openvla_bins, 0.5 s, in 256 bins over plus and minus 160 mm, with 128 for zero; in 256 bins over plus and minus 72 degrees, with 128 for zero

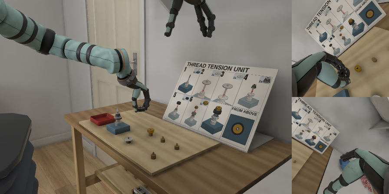R 95 -146 521, 0 97 24, 94 -9 34, 81, tips 13 -10 103, 18 89 104, 3 89 105. L -19 40 843, 0 97 24, -68 18 -71, 29, tips 13 -18 105, 20 -60 105, 5 -61 105. Base. Camera 367, -1 -97 -24

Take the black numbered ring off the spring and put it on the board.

128 128 128 128 128 128 255 128 128 128 128 128 128 128 128 128 185 181 105 128 128 128 46 128 128 128 128 128 128 128 128 128 128 128 128
